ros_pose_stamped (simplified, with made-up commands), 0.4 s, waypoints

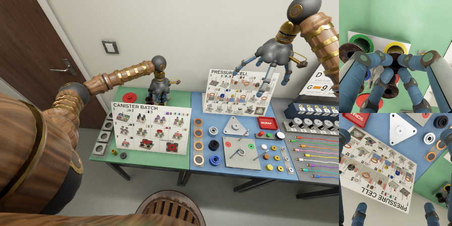R 750 -215 1236, 0 0 -100, 0 100 0, 195, tips 0 -110 179, 109 0 179, 0 109 179, -109 0 179. L 709 276 948, 0 0 -100, -39 -92 0, 20, tips 0 20 179, 20 -1 179, -1 -19 178, -20 0 178. Base. Camera 107 22 1715, 54 18 -82, 31 -95 0
right_pose: {position: {x: 0.7502, y: -0.2147, z: 1.2358}, orientation: {x: 0.000, y: -1.000, z: 0.000, w: 0.001}}
right_gripper: {position: 0.1954}
right_thumb: {thumb_x: 0.0000, thumb_y: -0.1096, thumb_z: 0.1789}
right_index: {index_x: 0.1094, index_y: -0.0001, index_z: 0.1790}
right_middle: {middle_x: 0.0000, middle_y: 0.1094, middle_z: 0.1790}
right_ring: {ring_x: -0.1094, ring_y: 0.0000, ring_z: 0.1790}
left_pose: {position: {x: 0.7092, y: 0.2761, z: 0.9479}, orientation: {x: 0.980, y: -0.197, z: 0.002, w: 0.000}}
left_gripper: {position: 0.0195}
left_thumb: {thumb_x: 0.0000, thumb_y: 0.0197, thumb_z: 0.1785}
left_index: {index_x: 0.0202, index_y: -0.0006, index_z: 0.1786}
left_middle: {middle_x: -0.0006, middle_y: -0.0195, middle_z: 0.1785}
left_ring: {ring_x: -0.0197, ring_y: 0.0004, ring_z: 0.1785}
base: {forward: 0.0000, left: 0.0000, turn_left: 0.000}

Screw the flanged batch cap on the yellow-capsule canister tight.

right_pose: {position: {x: 0.7503, y: -0.2148, z: 1.2358}, orientation: {x: 0.000, y: -1.000, z: 0.001, w: 0.001}}
right_index: {index_x: 0.1093, index_y: -0.0001, index_z: 0.1790}
right_middle: {middle_x: 0.0000, middle_y: 0.1093, middle_z: 0.1790}
right_ring: {ring_x: -0.1093, ring_y: -0.0001, ring_z: 0.1790}
left_pose: {position: {x: 0.7083, y: 0.2764, z: 0.9408}, orientation: {x: 0.832, y: -0.554, z: -0.001, w: -0.002}}
left_gripper: {position: 0.0217}
left_thumb: {thumb_x: 0.0000, thumb_y: 0.0211, thumb_z: 0.1790}
left_index: {index_x: 0.0208, index_y: -0.0005, index_z: 0.1788}
left_middle: {middle_x: 0.0001, middle_y: -0.0199, middle_z: 0.1789}
left_ring: {ring_x: -0.0202, ring_y: 0.0000, ring_z: 0.1789}
